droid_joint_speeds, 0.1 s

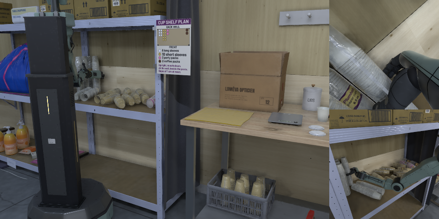R joints -11 38 62 -51 -36 132, 949 93 1004, 89 36 -27, 37 -93 -1, 80, tips 14 7 149, 27 106 150, 5 107 150, -16 104 145. Torso joints 603. Base. Camera -1814 -900 1326, 97 11 -23, 11 -99 -1

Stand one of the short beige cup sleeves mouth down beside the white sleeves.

[0.06, -0.46, 0.89, 0.47, -0.25, -0.58, 0.30, 0.000, 0.000, 0.000, 0.000, 0.000, 0.000, 0.000, 0.000, 0.000, 0.000, 0.000, 0.000, 0.000, 0.000, 0.000, 0.00]
